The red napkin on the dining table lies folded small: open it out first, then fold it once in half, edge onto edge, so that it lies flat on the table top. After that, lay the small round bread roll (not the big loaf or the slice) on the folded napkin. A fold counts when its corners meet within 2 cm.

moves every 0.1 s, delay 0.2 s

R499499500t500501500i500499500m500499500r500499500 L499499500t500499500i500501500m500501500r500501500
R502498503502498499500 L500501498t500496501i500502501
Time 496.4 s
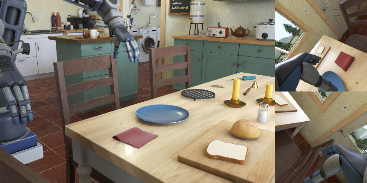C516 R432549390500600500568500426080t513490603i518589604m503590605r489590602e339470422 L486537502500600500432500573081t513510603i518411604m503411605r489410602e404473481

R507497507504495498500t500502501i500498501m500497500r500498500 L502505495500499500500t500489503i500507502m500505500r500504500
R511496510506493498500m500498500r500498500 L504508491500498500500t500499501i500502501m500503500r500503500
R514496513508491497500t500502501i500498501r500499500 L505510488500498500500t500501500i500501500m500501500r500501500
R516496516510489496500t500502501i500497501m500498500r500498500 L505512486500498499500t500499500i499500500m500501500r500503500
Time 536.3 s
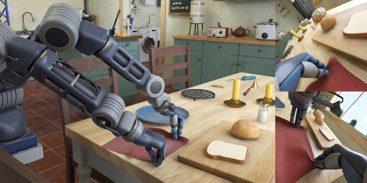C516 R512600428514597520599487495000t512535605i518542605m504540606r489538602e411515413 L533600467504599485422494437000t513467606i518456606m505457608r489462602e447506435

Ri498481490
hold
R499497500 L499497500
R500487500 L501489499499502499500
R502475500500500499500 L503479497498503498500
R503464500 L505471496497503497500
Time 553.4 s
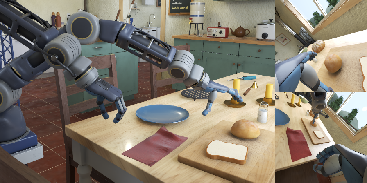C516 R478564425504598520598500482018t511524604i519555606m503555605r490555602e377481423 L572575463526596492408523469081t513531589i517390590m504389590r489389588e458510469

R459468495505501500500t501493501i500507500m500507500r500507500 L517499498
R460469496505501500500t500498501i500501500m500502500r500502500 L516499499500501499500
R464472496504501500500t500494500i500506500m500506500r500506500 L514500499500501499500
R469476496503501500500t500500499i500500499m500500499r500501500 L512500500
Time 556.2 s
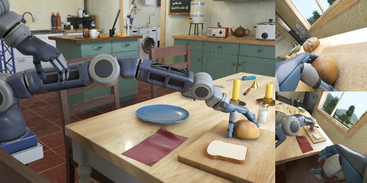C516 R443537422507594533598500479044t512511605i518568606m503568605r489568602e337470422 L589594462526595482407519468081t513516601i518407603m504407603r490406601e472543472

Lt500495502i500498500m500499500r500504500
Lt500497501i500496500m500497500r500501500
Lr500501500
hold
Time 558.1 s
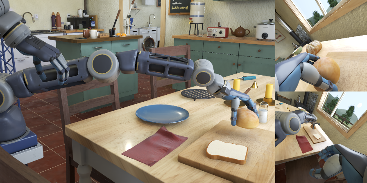C516 R443537422507594533598500479044t512511605i518568606m503568605r489568602e337470422 L589583462526595482407519468078t513506605i518416606m504414605r490420602e471540472

hold
Le500499495
hold
Le500499493
L497497500
L490495499
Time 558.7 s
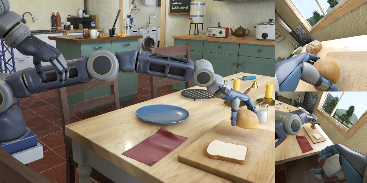C516 R443537422507594533598500479044t512511605i518568606m503568605r489568602e337470422 L589583462526595482407519468078t513506605i518416606m504414605r490420602e471539470

L480495498
L471494497
L464494496
L458495496
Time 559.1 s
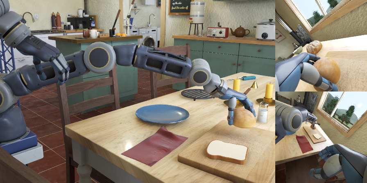C516 R443537422507594533598500479044t512511605i518568606m503568605r489568602e337470422 L585582462526595482407519468078t513506605i518416606m504414605r490420602e468529470

L453496496
L451497495
L452498495
L452500495
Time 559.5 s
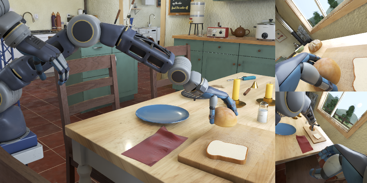C516 R443537422507594533598500479044t512511605i518568606m503568605r489568602e337470422 L567580460526595481407519468078t513506605i518416606m504414605r490420602e456508465

L452501495
L452501495500500501500
L453503495
L454507496
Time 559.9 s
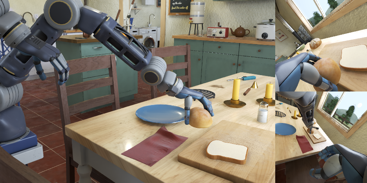C516 R443537422507594533598500479044t512511605i518568606m503568605r489568602e337470422 L546580458526595481407519468078t513506605i518416606m504414605r490420602e443494457

L455512496
L459518496e488494489
L466523496
L476526498
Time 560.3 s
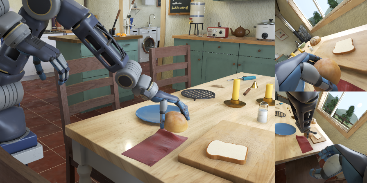C516 R443537422507594533598500479044t512511605i518568606m503568605r489568602e337470422 L526583456526595481407519468078t513506605i518416606m504414605r490420602e433488449

L485526499
L493521500
L497514500
L499507500
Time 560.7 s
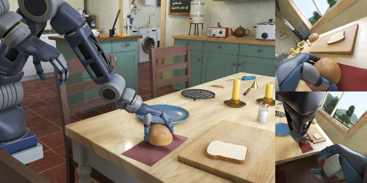C516 R443537422507594533598500479044t512511605i518568606m503568605r489568602e337470422 L515595455526595481407519468078t513506605i518416606m504414605r490420602e434490445

hold
hold
hold
Li500500499r500499500
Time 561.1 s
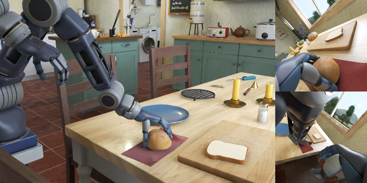C516 R443537422507594533598500479044t512511605i518568606m503568605r489568602e337470422 L515599455526595481407519468078t513506605i518416606m504414605r490420602e436492444

Lt500504499i500495498m500495499r500493499
Lt500511495i500488495m500490496r500485497
Lt498513494i500487494m500488495r500485496
Lt499510494r500488496
Lt500505497
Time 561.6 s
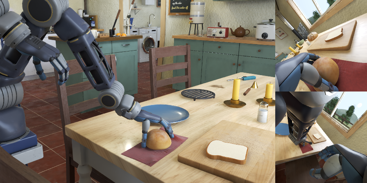C516 R443537422507594533598500479044t512511605i518568606m503568605r489568602e337470422 L515599455525595481407518468081t513513602i518408602m504407603r490409600e436492443

hold
Lt501501500r500499499
hold
hold
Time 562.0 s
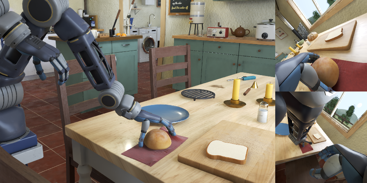C516 R443537422507594533598500479044t512511605i518568606m503568605r489568602e337470422 L515599455525595481407518468081t513520598i518402599m504401600r490401597e436492443

L499489501t500501499i500498499m500498499r500498499
L499479502t498502498i500497498m500497498r500497498
L499471503t497502498
L499467505t500503498i500497498m500497498r500497498
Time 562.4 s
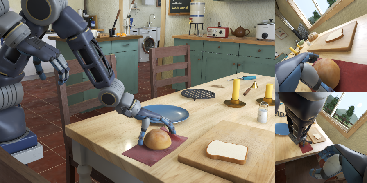C516 R443537422507594533598500479044t512511605i518568606m503568605r489568602e337470422 L515596455525595481407519468081t513521598i518401598m504400599r489400596e435491444

L498463509
L497461512t501503498i500498498r500498499
L497461514m500499499r500499499
L498463515
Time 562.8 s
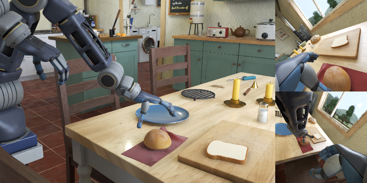C516 R443537422507594533598500479044t512511605i518568606m503568605r489568602e337470422 L514581458525595481407519468081t512523596i518398596m504397597r489396594e426483450

L498468515
L498473514
L498479512
L498484509
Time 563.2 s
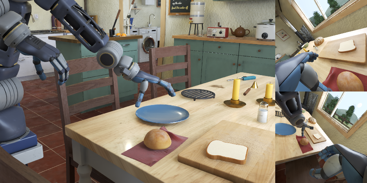C516 R443537422507594533598500479044t512511605i518568606m503568605r489568602e337470422 L514567464525595481407518468081t512525594i518397595m504396596r489396593e415477460

L498490505
hold
hold
hold
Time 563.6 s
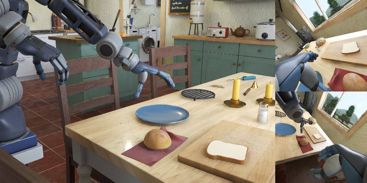C516 R443537422507594533598500479044t512511605i518568606m503568605r489568602e337470422 L513561467525595481407518468081t512525594i518397595m504396596r489396593e411475465

hold
hold
hold
hold
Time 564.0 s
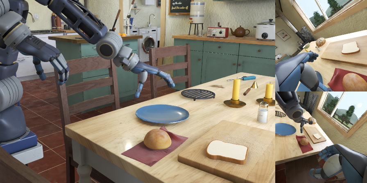C516 R443537422507594533598500479044t512511605i518568606m503568605r489568602e337470422 L513561467525595481407518468081t512525594i518397595m504396596r489396593e411475466

hold
hold
hold
hold
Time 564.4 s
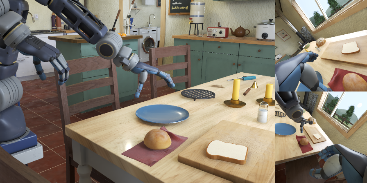C516 R443537422507594533598500479044t512511605i518568606m503568605r489568602e337470422 L513561467525595481407518468081t512525594i518397595m504396596r489396593e411475466

done
